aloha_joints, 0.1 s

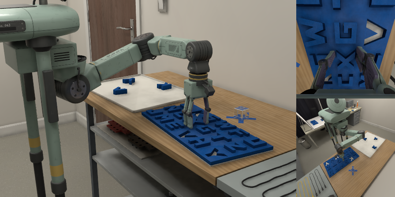R joints -11 107 81 105 71 94 -1, 560 -331 37, 0 0 -100, -99 11 0, 59. Torso joints 541. Base. Camera -225 -1324 517, 49 82 -30, 86 -52 -2
[-0.184, 1.863, 1.417, 1.839, 1.244, 1.638, -0.009, 0.49, 0.541, 0.000, 0.000, 0.000]

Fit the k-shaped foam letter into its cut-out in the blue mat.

[-0.184, 1.867, 1.412, 1.835, 1.238, 1.642, -0.007, 0.49, 0.541, 0.000, 0.000, 0.000]
